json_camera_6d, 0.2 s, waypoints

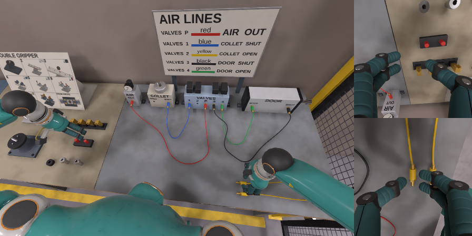R 263 239 635, 1 53 85, -5 84 -53, 19, tips 0 -19 146, 12 18 147, -12 17 147. L -408 62 672, 11 44 89, -96 -20 21, 40, tips 0 29 145, 12 -28 147, -12 -28 146. Base. Camera 732, -8 -53 -85
{"right": {"position": [0.263, 0.239, 0.635], "rotation": [0.999, 0.033, -0.034, -0.046, 0.845, -0.533], "gripper": 0.019, "thumb": [0.000, -0.019, 0.146], "index": [0.012, 0.018, 0.147], "middle": [-0.012, 0.017, 0.147]}, "left": {"position": [-0.408, 0.062, 0.672], "rotation": [-0.276, 0.876, -0.397, -0.955, -0.203, 0.215], "gripper": 0.040, "thumb": [0.000, 0.029, 0.145], "index": [0.012, -0.028, 0.147], "middle": [-0.012, -0.028, 0.146]}, "base": [0.000, 0.000, 0.000]}

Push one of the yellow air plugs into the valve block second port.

{"right": {"position": [0.263, 0.239, 0.636], "rotation": [0.999, 0.033, -0.035, -0.047, 0.845, -0.533], "gripper": 0.019, "thumb": [0.000, -0.019, 0.145], "index": [0.012, 0.017, 0.147], "middle": [-0.012, 0.017, 0.146]}, "left": {"position": [-0.408, 0.062, 0.673], "rotation": [-0.275, 0.876, -0.396, -0.955, -0.203, 0.216], "gripper": 0.040, "thumb": [0.000, 0.029, 0.145], "index": [0.012, -0.028, 0.147], "middle": [-0.012, -0.028, 0.146]}, "base": [0.000, 0.000, 0.000]}
